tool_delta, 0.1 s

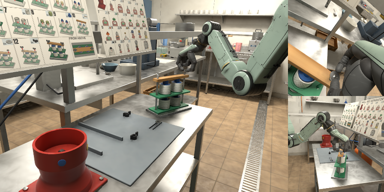R 238 231 1154, 0 100 0, -59 0 81, 10, tips 22 35 129, 24 75 131, 8 53 81, -14 50 72. Base. Camera 442, 1 31 95, 100 -4 0

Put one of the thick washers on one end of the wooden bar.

R500499505500500500497t500502498i500497499m500500500r500500500 B500500500
